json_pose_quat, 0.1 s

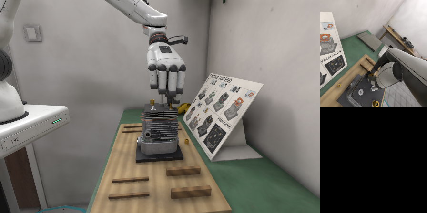R 626 122 1006, 0 0 -100, 43 -90 0, 2, tips 21 49 176, 23 84 178, 9 61 105, -14 57 93, -30 55 84. Base. Camera 686 -410 1144, -18 94 -28, 98 18 -1
{"arm": {"position": [0.626, 0.122, 1.006], "rotation": [0.001, -0.975, -0.222, -0.001], "gripper": 0.002, "thumb": [0.021, 0.049, 0.176], "index": [0.023, 0.084, 0.178], "middle": [0.009, 0.061, 0.105], "ring": [-0.014, 0.057, 0.093], "little": [-0.030, 0.055, 0.084]}, "base": [0.000, 0.000, 0.000]}

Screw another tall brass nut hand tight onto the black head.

{"arm": {"position": [0.627, 0.122, 1.006], "rotation": [0.000, -0.999, -0.040, -0.001], "gripper": 0.000, "thumb": [0.023, 0.074, 0.167], "index": [0.027, 0.061, 0.169], "middle": [0.009, 0.061, 0.101], "ring": [-0.014, 0.057, 0.090], "little": [-0.030, 0.056, 0.080]}}
